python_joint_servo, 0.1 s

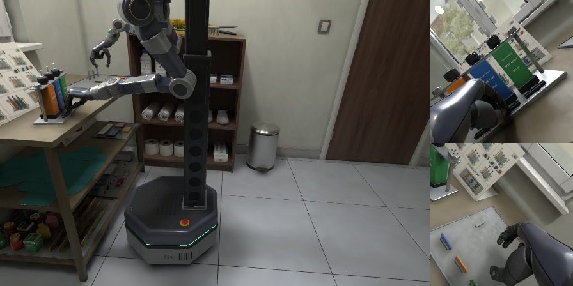R joints 96 55 -84 108 63 -68 -9, 426 -360 900, 0 1 -100, 97 26 0, 43, tips 15 18 124, 23 76 125, 6 76 126, -10 40 66, -21 39 59. L joints 27 -29 -43 98 -91 -15 75, 430 48 789, 58 -2 -81, -81 2 -58, 0, tips 14 -48 122, 21 -55 126, 3 -51 126, -13 -47 122, -28 -49 109. Torso joints 576. Base. Camera -147 1175 1199, -5 -89 -45, -100 3 5
right.servo_j([1.668, 0.957, -1.474, 1.882, 1.103, -1.187, -0.162])
right.gripper.move(0.043)
right.move_thumb(0.015, 0.018, 0.124)
right.move_index(0.023, 0.076, 0.125)
right.move_middle(0.006, 0.076, 0.126)
right.move_ring(-0.010, 0.040, 0.066)
right.move_little(-0.021, 0.039, 0.059)
left.servo_j([0.473, -0.509, -0.749, 1.717, -1.580, -0.261, 1.306])
left.gripper.move(0.000)
left.move_thumb(0.014, -0.048, 0.122)
left.move_index(0.021, -0.055, 0.126)
left.move_middle(0.003, -0.051, 0.126)
left.move_ring(-0.013, -0.047, 0.122)
left.move_little(-0.028, -0.049, 0.109)
torso.move(0.576)
base.move(0.000, 0.000, 0.000)

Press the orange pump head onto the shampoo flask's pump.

right.servo_j([1.729, 0.986, -1.441, 1.723, 1.303, -1.193, -0.514])
right.gripper.move(0.044)
left.servo_j([0.479, -0.499, -0.748, 1.703, -1.575, -0.261, 1.307])
left.move_thumb(0.015, -0.049, 0.122)
left.move_index(0.021, -0.050, 0.124)
left.move_middle(0.004, -0.048, 0.124)
left.move_little(-0.027, -0.049, 0.109)
